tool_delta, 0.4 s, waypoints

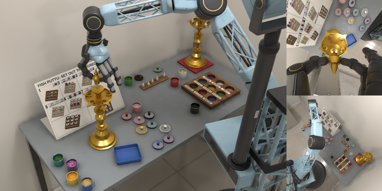R -199 905 1231, -2 100 -8, 89 -1 -45, 32, tips 0 -29 157, 30 94 176, 0 26 160, -30 99 175. Base. Camera 1284, 0 63 78, 100 0 0

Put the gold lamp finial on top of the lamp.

R503498519500500500486t500506498i500500500m500489495r500500500 B500500500
